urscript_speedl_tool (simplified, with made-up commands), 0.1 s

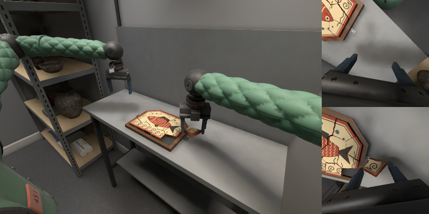R 121 403 489, 1 100 0, 99 -1 -12, 70. L -227 345 762, 0 100 0, -98 0 21, 100. Base. Camera 1286, -1 51 86, 100 2 0

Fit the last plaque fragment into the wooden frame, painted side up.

right: speedl(in_tool([-0.031, -0.241, 0.043, -0.03, 0.05, -0.76]), a=5)
right: rq_move(116)
left: speedl(in_tool([0.000, 0.000, 0.000, 0.00, 0.00, 0.00]), a=5)
left: rq_move(23)
set_base([0.000, 0.000, 0.00])
